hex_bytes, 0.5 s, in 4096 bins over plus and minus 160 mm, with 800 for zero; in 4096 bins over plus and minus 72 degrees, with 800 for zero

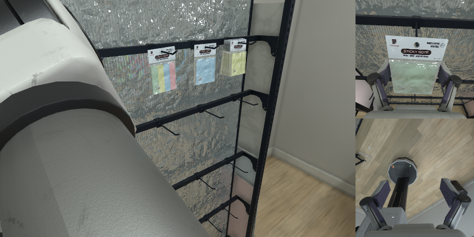R 678 70 291, 0 100 0, 99 0 -16, 96. L -166 375 447, -57 24 79, 81 0 58, 82. Camera 1383, -1 44 90, 100 2 0

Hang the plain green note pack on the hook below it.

8008008008008008000017F57F691B7FF8617FA3DF
